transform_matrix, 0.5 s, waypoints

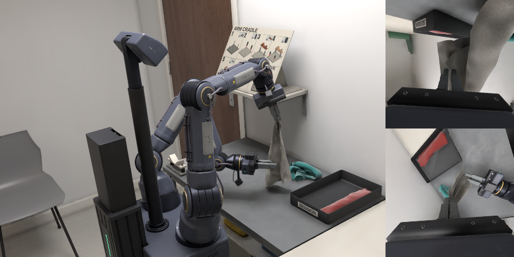R 495 -87 338, 32 -7 -95, -84 44 -31, 2. L 467 -89 146, 67 -74 -3, 74 67 0, 8. Base. Camera -540 -1269 913, 46 82 -35, 85 -52 -11
right matrix: -0.440 -0.841 0.316 0.495 -0.894 0.442 -0.067 -0.087 -0.083 -0.312 -0.946 0.338; gripper: 0.002
left matrix: -0.021 0.743 0.669 0.467 0.028 0.669 -0.742 -0.089 -0.999 0.003 -0.035 0.146; gripper: 0.008
base: 0.000 0.000 0.000

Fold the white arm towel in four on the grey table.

right matrix: -0.440 -0.840 0.316 0.495 -0.894 0.443 -0.068 -0.087 -0.083 -0.313 -0.946 0.338; gripper: 0.003
left matrix: -0.020 0.743 0.669 0.466 0.027 0.670 -0.742 -0.089 -0.999 0.003 -0.034 0.146; gripper: 0.003
